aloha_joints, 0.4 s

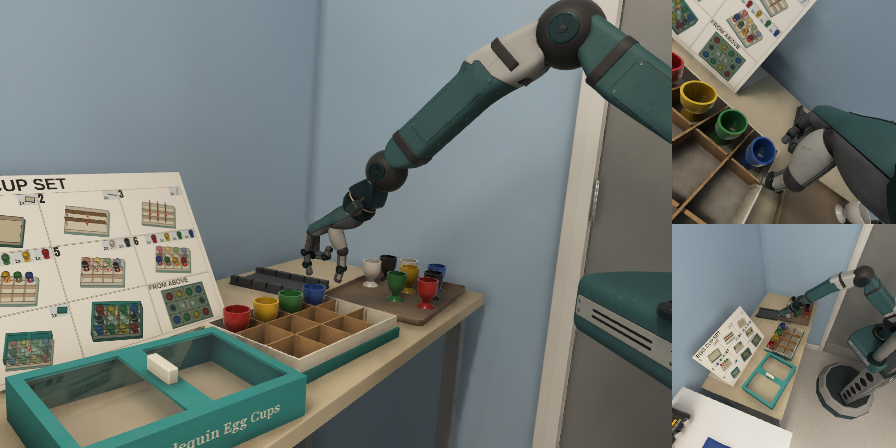R joints -49 44 91 9 1, 477 506 92, -1 1 -100, 66 75 0, 35, tips 15 12 124, 15 81 126, 7 43 74. Torso joints 618. Base. Camera -521 615 354, 98 -13 -16, -12 -99 6
[-0.857, 0.763, 1.582, 0.150, 0.016, 0.36, 0.015, 0.012, 0.124, 0.015, 0.081, 0.126, 0.007, 0.043, 0.074, 0.618, 0.000, 0.000, 0.000]

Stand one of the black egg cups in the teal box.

[-0.706, 0.673, 1.742, 0.078, 0.050, 0.36, 0.015, 0.012, 0.124, 0.015, 0.081, 0.126, 0.007, 0.043, 0.074, 0.618, 0.000, 0.000, 0.000]
